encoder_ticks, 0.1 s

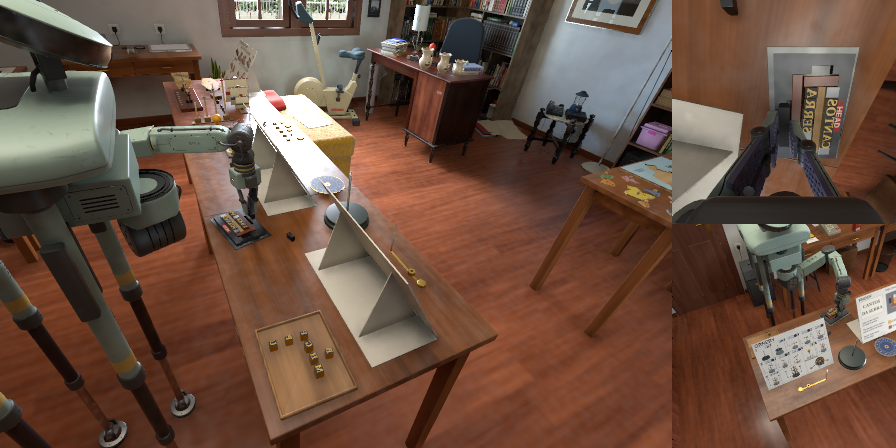R joints -109 95 82 129 -99 -93 56, 489 260 68, 0 0 -100, -97 -24 0, 13. Torso joints 612. Base. Camera 307 -720 746, 37 71 -60, 90 -42 6
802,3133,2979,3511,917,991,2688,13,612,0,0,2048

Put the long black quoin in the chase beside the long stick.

801,3129,2986,3514,925,994,2687,9,612,0,0,2048
